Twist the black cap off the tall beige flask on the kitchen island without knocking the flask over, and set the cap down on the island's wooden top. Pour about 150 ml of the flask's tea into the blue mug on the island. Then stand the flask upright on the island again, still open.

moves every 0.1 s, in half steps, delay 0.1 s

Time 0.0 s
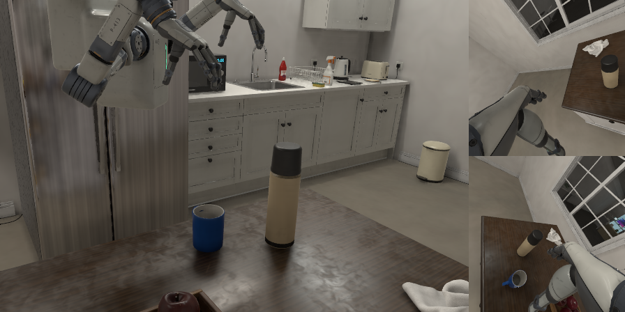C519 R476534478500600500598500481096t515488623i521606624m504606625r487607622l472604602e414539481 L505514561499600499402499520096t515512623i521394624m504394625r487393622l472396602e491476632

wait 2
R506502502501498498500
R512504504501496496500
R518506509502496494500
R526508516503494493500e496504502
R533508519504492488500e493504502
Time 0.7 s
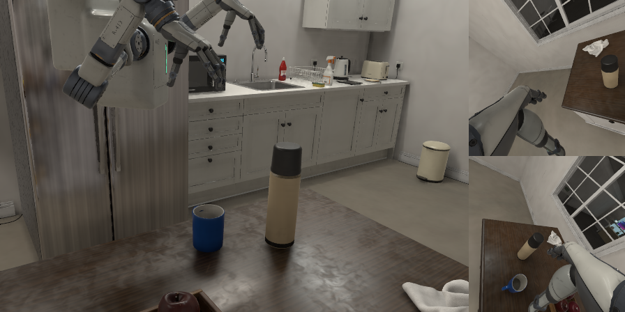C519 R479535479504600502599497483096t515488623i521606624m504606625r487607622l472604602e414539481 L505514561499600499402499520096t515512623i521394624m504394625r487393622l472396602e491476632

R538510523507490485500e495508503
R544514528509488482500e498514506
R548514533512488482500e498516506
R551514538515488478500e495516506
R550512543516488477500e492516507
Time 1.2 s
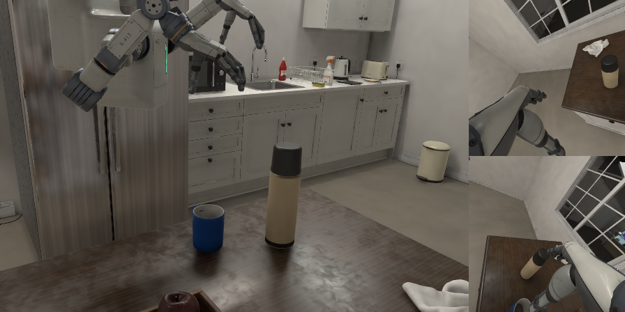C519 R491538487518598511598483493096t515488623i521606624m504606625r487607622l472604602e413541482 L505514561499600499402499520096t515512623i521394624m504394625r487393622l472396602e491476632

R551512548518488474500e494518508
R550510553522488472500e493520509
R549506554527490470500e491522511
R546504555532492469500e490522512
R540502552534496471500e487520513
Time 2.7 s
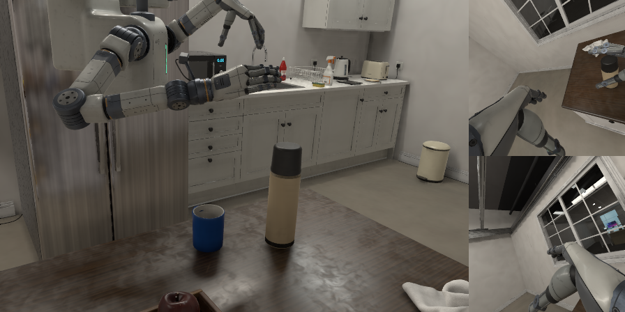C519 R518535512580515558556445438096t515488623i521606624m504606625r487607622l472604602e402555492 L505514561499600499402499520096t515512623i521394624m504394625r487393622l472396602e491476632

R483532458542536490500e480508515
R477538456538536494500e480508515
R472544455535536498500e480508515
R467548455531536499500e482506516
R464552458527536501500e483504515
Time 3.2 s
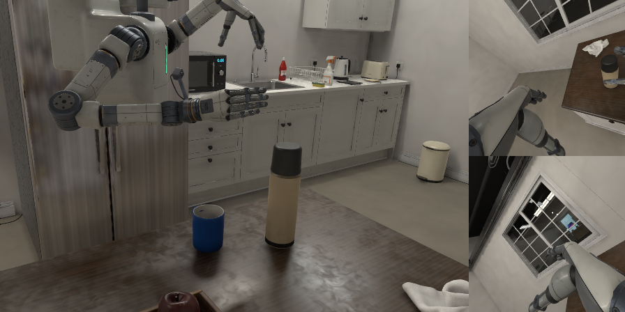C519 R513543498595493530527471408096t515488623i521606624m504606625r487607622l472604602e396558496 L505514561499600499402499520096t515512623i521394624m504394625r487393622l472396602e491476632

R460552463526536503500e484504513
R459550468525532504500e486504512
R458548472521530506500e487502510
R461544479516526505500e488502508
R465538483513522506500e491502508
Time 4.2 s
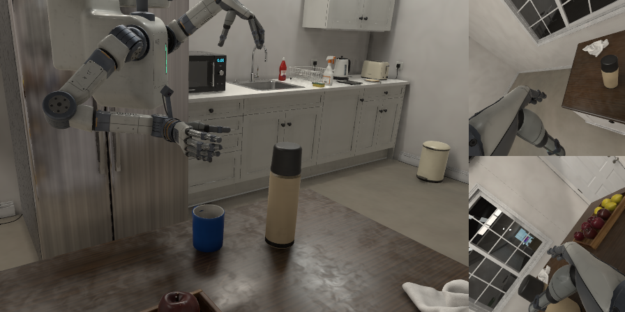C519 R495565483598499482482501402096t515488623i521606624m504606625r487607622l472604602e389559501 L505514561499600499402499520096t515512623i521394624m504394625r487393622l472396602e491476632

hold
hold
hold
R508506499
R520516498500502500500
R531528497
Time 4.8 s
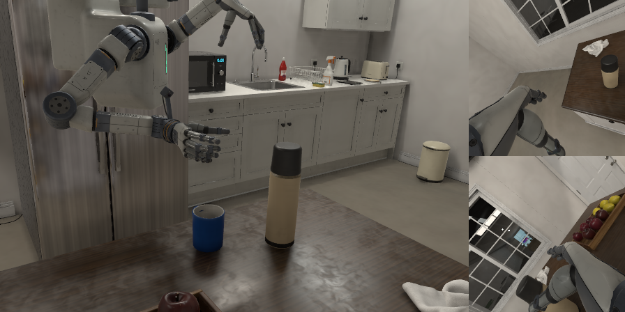C519 R495566483598499481481501402096t515488623i521606624m504606625r487607622l472604602e389560502 L505514561499600499402499520096t515512623i521394624m504394625r487393622l472396602e491476632

R539538496502504501500
R544542497502504501500
R547542496500504500500
R547542496500504500500
R547542496
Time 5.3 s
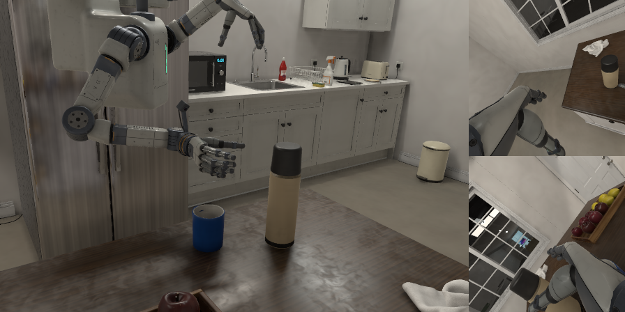C519 R506575482597499478478501403096t515488623i521606624m504606625r487607622l472604602e400570506 L505514561499600499402499520096t515512623i521394624m504394625r487393622l472396602e491476632

R545544495500504500500
R543542494
R544542497502504501500
R544540497
R534530496502504501500
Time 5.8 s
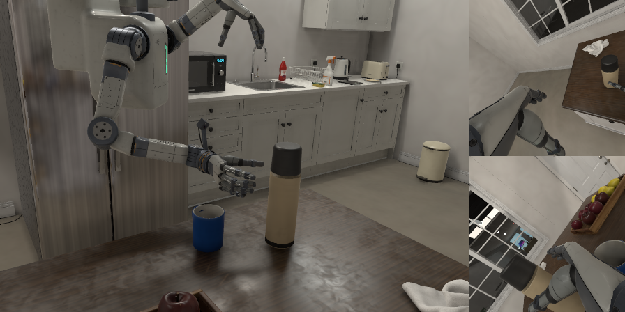C519 R518587481597499474474501403096t515488623i521606624m504606625r487607622l472604602e414577512 L505514561499600499402499520096t515512623i521394624m504394625r487393622l472396602e491476632

R522522498
hold
R503504500
hold
R500500500
hold
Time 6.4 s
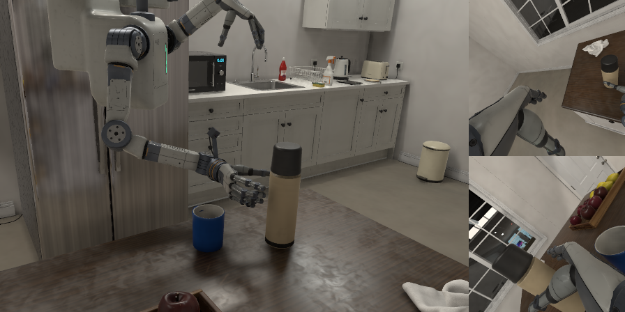C519 R524592480596500473473502404096t515488623i521606624m504606625r487607622l472604602e421579515 L505514561499600499402499520096t515512623i521394624m504394625r487393622l472396602e491476632

R504502498
R511506496
R519512495
R523516493
R526516493
R527516491
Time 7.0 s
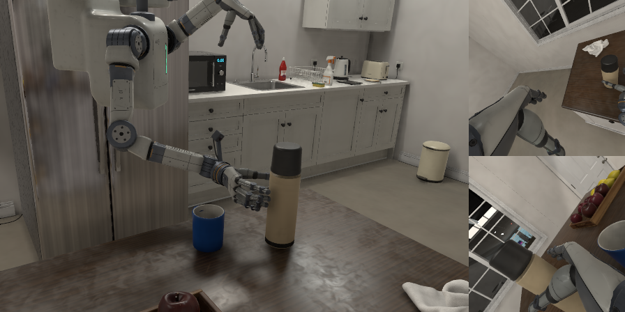C519 R528594479596500473473502404096t515488623i521606624m504606625r487607622l472604602e425579516 L505514561499600499402499520096t515512623i521394624m504394625r487393622l472396602e491476632

R526516493
R526516493
R526516493
R525516492
R519514492
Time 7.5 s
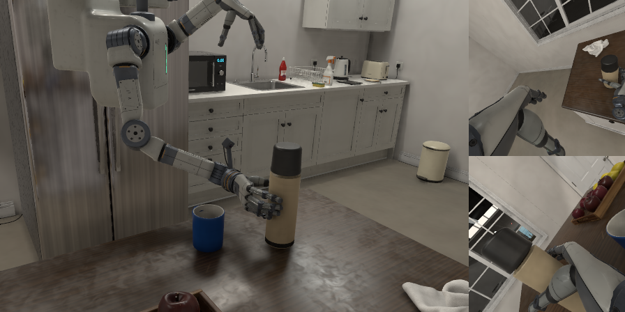C519 R535599477596499473473501404096t515488623i521606624m504606625r487607622l472604602e435579518 L505514561499600499402499520096t515512623i521394624m504394625r487393622l472396602e491476632

R514510496
R508504499
hold
hold
hold
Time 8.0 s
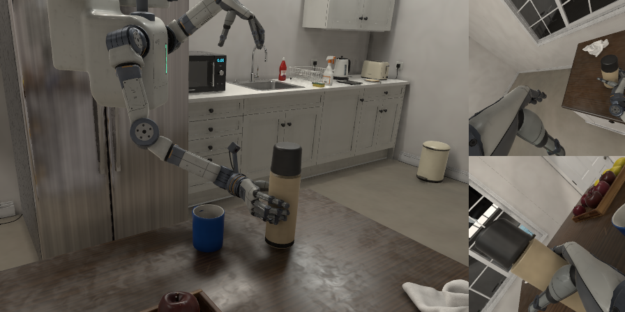C519 R538601476596500473473502404096t515488623i521606624m504606625r487607622l472604602e440578519 L505514561499600499402499520096t515512623i521394624m504394625r487393622l472396602e491476632

Rt500505501i500495501m500495500r500495500l500497502
hold
Rt500505501i500493501m500495500r500495500l500497502
Rt500506500i500494500m500495500r500495500l500496502
Rt500506500m500495500r500495500
Rt500505500i500496500m500495500r500495500l500497501
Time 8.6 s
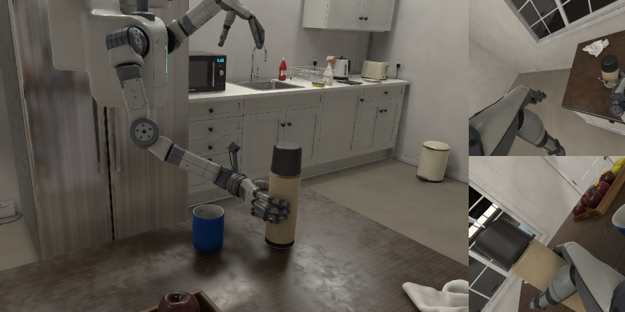C519 R538601476596500473473502404091t515494624i521598626m504601625r488601622l472601604e439578519 L505514561499600499402499520096t515512623i521394624m504394625r487393622l472396602e491476632

Rt500505500i500495500m500495500r500495500
Rt500506500i500495500m500495500r500495500
Rt500506500i500496500m500495500r500495500l501491503
Rt500505500i500495500m500495500r500495500l501485504
Rt500505500i500501500m500495500r500495500
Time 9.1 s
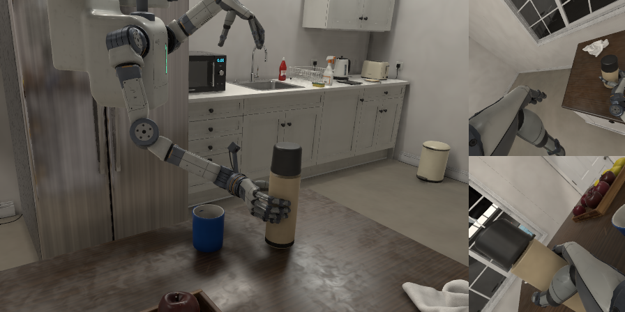C519 R538601476596500473473502404072t515504624i521590625m504592625r488592622l472595606e439578519 L505514561499600499402499520096t515512623i521394624m504394625r487393622l472396602e491476632

Rt500505500i500502500m500495500r500495500l500496501
Rt499500500m500495500r500495500
Rm500495500r500499500
Rt500509500i500496500m500498500l500496501
R503502502500500500500t502530497i500486500m500495499r500497500
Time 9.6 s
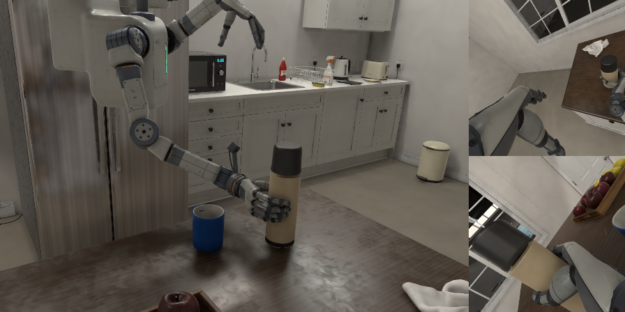C519 R538601475596500473473501404068t515505624i521591625m504585625r488586622l472589608e439578518 L505514561499600499402499520096t515512623i521394624m504394625r487393622l472396602e491476632

Rt504546489i499477498m500490498r500494500l500495501
R500500503t503548486i499477497m500486497r500493500l500493501
Rt503549485i499475497m500483497r500492500
Rt503548485l501492502
Rl501491502
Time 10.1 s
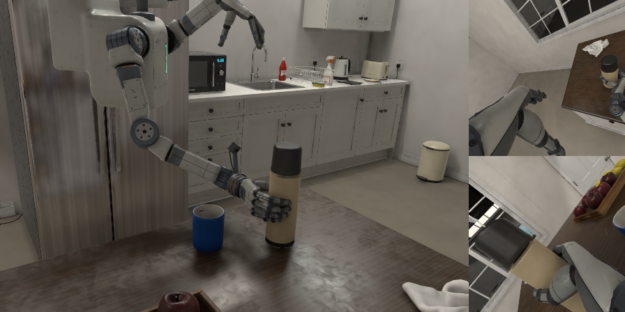C519 R538601476596500473473500404060t516511624i520586625m504586625r487587622l472589608e440578519 L505514561499600499402499520096t515512623i521394624m504394625r487393622l472396602e491476632

hold
Rl501492502
R500500500
R500496500
R500492500
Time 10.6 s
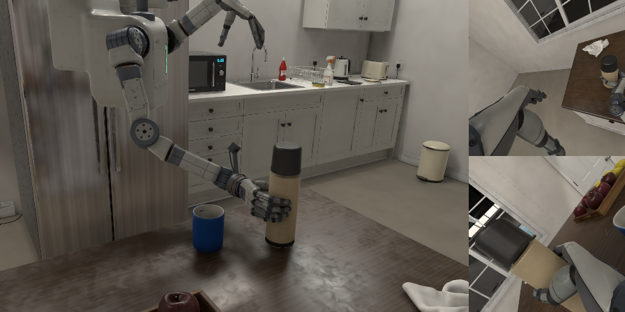C519 R538601476596500473473500404060t516511624i520585625m504586625r487587622l472589608e440578519 L505514561499600499402499520096t515512623i521394624m504394625r487393622l472396602e491476632

R500486503501498498500l501493501e493498489
R500480503
R498478503
R497480507501498498500t502545485i501476497r501492499l502493501
R496482512501494498500
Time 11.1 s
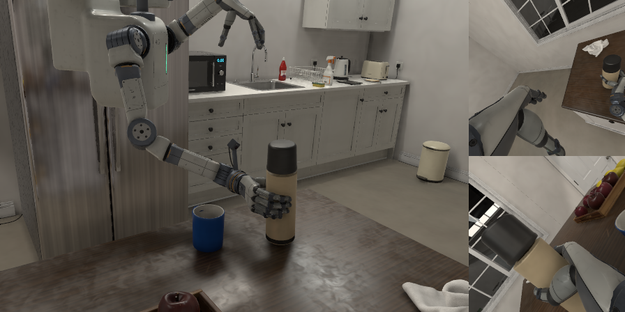C519 R538598476597500474474501403055t516513624i519584625m503582625r487584622l471587609e437578517 L505514561499600499402499520096t515512623i521394624m504394625r487393622l472396602e491476632

R496482517500492500500
R493486522500490500500
R492488527500488500500
R489494530499488502500
R489494532500488500500
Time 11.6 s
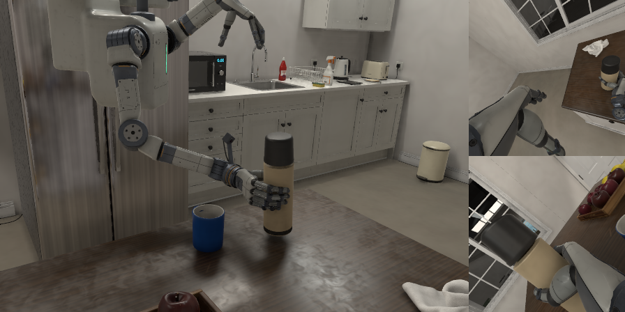C519 R537595481598499480480501402055t516513624i520583625m504582625r487584622l471587609e431578515 L505514561499600499402499520096t515512623i521394624m504394625r487393622l472396602e491476632

R488494537500488500500
R488496537500490500500
R488498537500490500500
R491498531500492500500t501546485m501488497l503494501
R494498523500494500500
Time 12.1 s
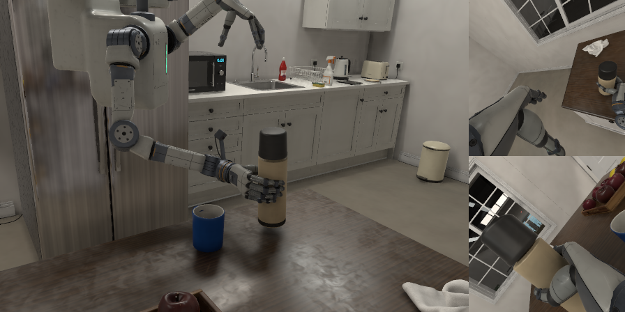C519 R533594492600499492492501400055t516513624i520583625m504581625r487584622l471587609e425579515 L505514561499600499402499520096t515512623i521394624m504394625r487393622l472396602e491476632

R497498513500496500500
R498498506
hold
hold
hold
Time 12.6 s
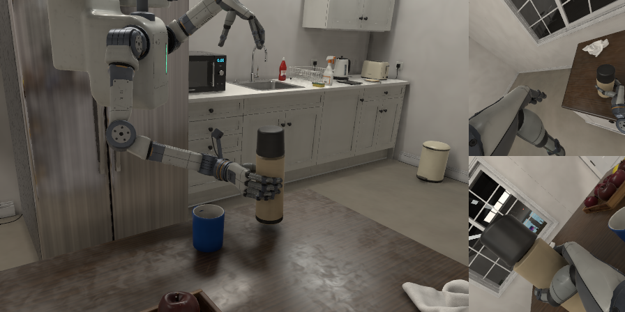C519 R532595495600499495495502400055t515513624i520583625m504582625r487584622l472587608e423579515 L505514561499600499402499520096t515512623i521394624m504394625r487393622l472396602e491476632

hold
hold
hold
hold
Li501500500r500508501l500501501
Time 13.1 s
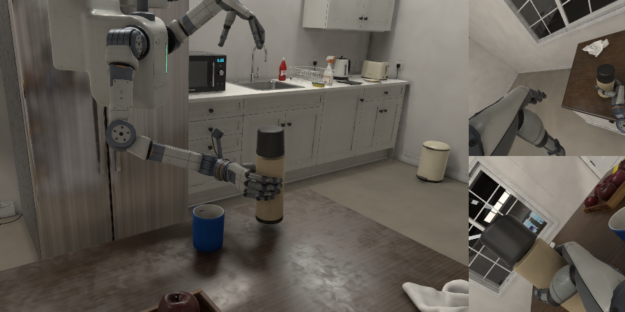C519 R532594495600499495495501400055t515513624i520583625m504582625r487584622l472587608e423579515 L505514561499600499402499520096t515512623i521394624m504394625r487393622l472396602e491476632

Li502500500m501500500r500538496l502520507
Lm502500500r502563471l505552498
Li502500500r502552451l507562471
Lr502525452l505540452
Lr501504474l502512464
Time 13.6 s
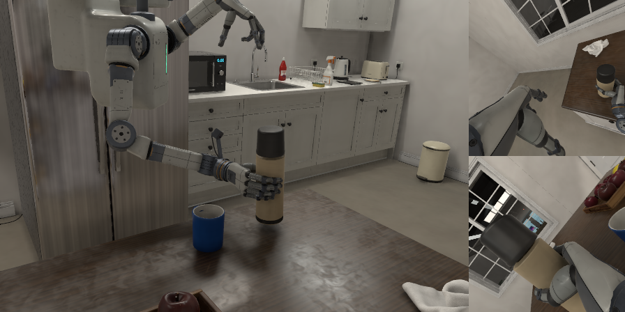C519 R532594495600499495495501400055t515513624i520583625m504582625r487584622l472587608e423579515 L505514561499600499402499520096t515512623i523395624m506394625r489456593l477449599e491476632

Ll500499483
hold
R499498504499498502500 Lr500500498
R498498509t501546486i501478498l501494501 Ll500500499
R496498515499494502500 Lr500500499
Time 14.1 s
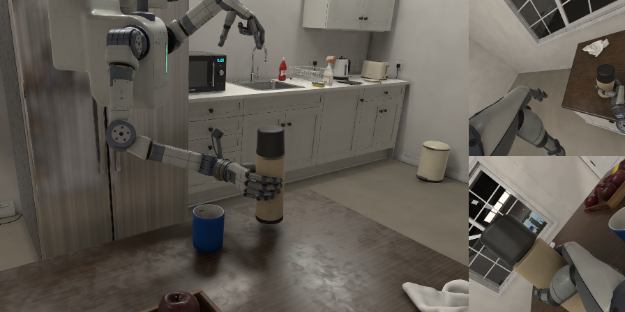C519 R532594495600499495495501400055t515513624i520583625m504582625r487584622l472587608e423579515 L505514561499600499402499520096t515512623i524395624m506394625r490460567l478461560e491476632

R494498523500492500500
R492498529500490500500e489496491
R491498537499486502500
R490496541499484502500 L499500502
R491498547499484502500 L499504502500502500500
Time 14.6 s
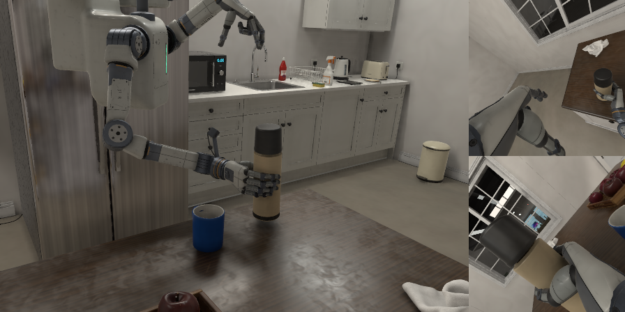C519 R531595502600500504504500400055t515513624i520583625m504582625r488584622l472588608e420578514 L505514561499600499402499520096t515512623i524395624m506394625r490460566l478461560e491476632

R488498550499482502500 L500508503500506500500
R490498551497482500500 L501510506500510500500
R490498551499482502500 L502514507500512500500
R489496552500480500500 L502518507500514500500
R487496551500480500500 L504522508500518500500
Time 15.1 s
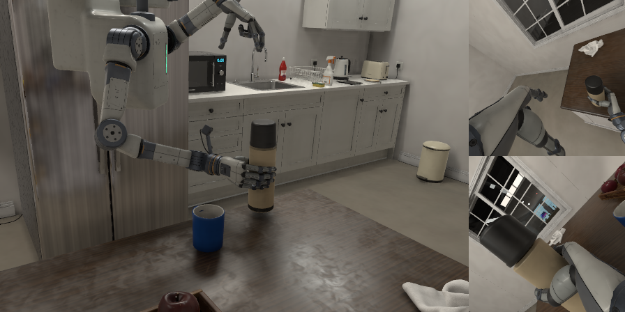C519 R528595516598501520520499402055t515513624i520583625m504582625r488584622l472588608e416578513 L506516561499600500404499527096t515512623i524395624m506394625r490460566l478461560e492478634

R487500551497482500500 L502522510500520500500
R490498551497482500500 L502524510500520500500
R490498554499480502500e498494490 L504526508500520500500
R489498552499480502500e500494490 L505526509500520500500
R489498552499482502500 L504524508498522499500
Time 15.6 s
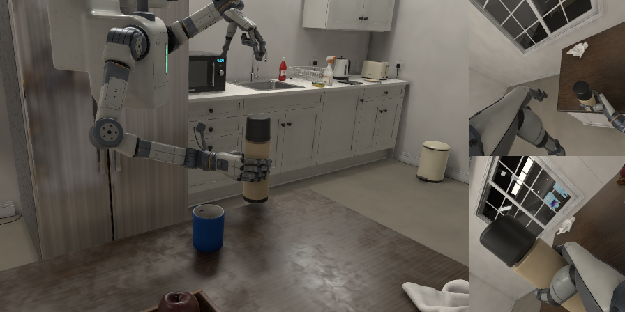C519 R525595530594501535535498406055t515513624i520583625m504582625r488584622l472588608e414577511 L507522563499600500409499542096t515512623i524395624m506394625r490460566l478461560e496483640

R490498551497482500500 L502524510500522500500
R489496552497480500500 L504526511500522500500
R490498551499482502500 L505526509500520500500
R490500551499482502500 L504526508500520500500
R490498551499480502500 L504526508500520500500
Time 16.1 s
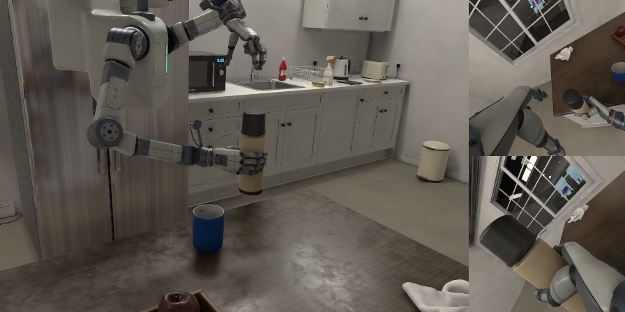C519 R521595546585503553553497415055t515513624i520583625m504582625r488584622l472588608e413576511 L509530566499600500421499561096t515512623i524395624m506394625r490460566l478461560e498490647

R490496551497480500500 L504524511500522500500
R489496552497482500500 L504526511500522500500
R490498554499482502500 L502526510499520502500
R490498554499480502500t503546486r500492499 L502526510499520502500
R491498549497482500500 L504524508500522500500
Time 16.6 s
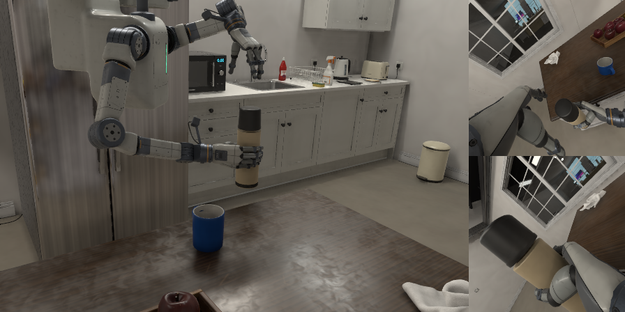C519 R518595561574504567567497426055t515513624i520583625m504582625r488584622l472588608e415577511 L510537568498600500434499575096t515512623i524395624m506394625r490460566l478461560e500498654

R491498547497484500500 L504524508500522500500
R491498544499484502500 L504524508500520500500
R492496539499484502500 L502526510500520500500
R495498532500488500500 L504526508500520500500
R496498525500492500500 L504526508498522499500
